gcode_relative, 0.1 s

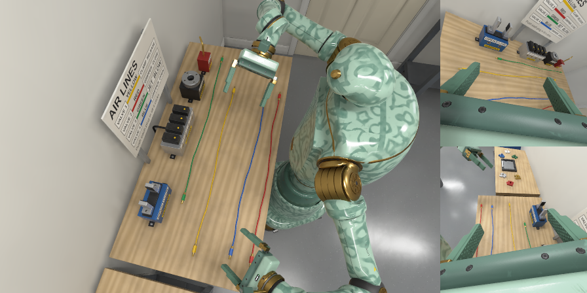R 360 61 493, 18 83 -52, 94 2 35, 110. L 295 477 336, 76 -46 -46, -27 -87 42, 110. Base. Camera 300 517 1147, 13 -39 -91, -97 -24 -4

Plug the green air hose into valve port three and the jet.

T1 G91 G1 X2.5 Y-10.1 Z-5.6 A-0.4 B0.4 C-1.0 S70.0
T2 G91 G1 X12.1 Y-1.2 Z1.0 A-1.8 B0.3 C-1.5 S70.0
M100 (base) -0.3 -0.4 0.0
